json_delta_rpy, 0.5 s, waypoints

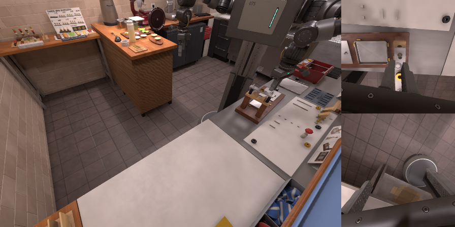R 430 -351 1186, 0 0 -100, -91 -42 0, 110. L 380 254 1111, 0 0 -100, 90 -43 0, 14. Base. Camera 1270 210 1580, -56 -43 -71, -62 79 0

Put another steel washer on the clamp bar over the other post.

{"right": {"position": {"x": 0.3, "y": -0.2, "z": -0.2}}, "left": {"position": {"x": 8.8, "y": 11.8, "z": -6.8}, "rotation": {"roll": 0.1, "pitch": 0.1, "yaw": 0.0}, "grip": 0.00}}
